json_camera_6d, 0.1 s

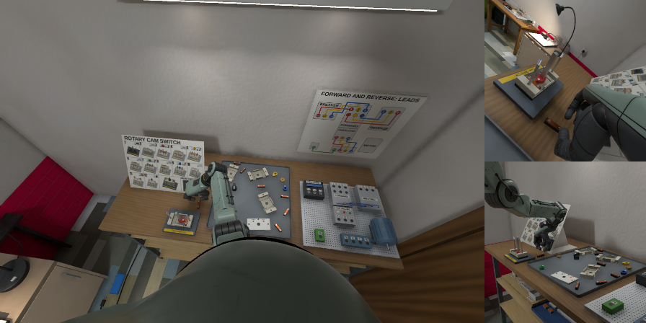R -230 197 1035, 0 61 79, -100 1 0, 10, tips 22 36 129, 24 77 131, 8 52 89, -13 49 80. Base. Camera 953, 0 -61 -79
{"arm": {"position": [-0.230, 0.197, 1.035], "rotation": [0.007, 0.793, -0.610, -1.000, 0.007, -0.001], "gripper": 0.010, "thumb": [0.022, 0.036, 0.129], "index": [0.024, 0.077, 0.131], "middle": [0.008, 0.052, 0.089], "ring": [-0.013, 0.049, 0.080]}, "base": [0.000, 0.000, 0.000]}

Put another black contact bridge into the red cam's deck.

{"arm": {"position": [-0.230, 0.199, 1.038], "rotation": [0.006, 0.793, -0.609, -1.000, 0.007, -0.001], "gripper": 0.009, "thumb": [0.022, 0.036, 0.128], "index": [0.024, 0.077, 0.131], "middle": [0.008, 0.053, 0.089], "ring": [-0.013, 0.049, 0.080]}, "base": [0.000, 0.000, 0.000]}
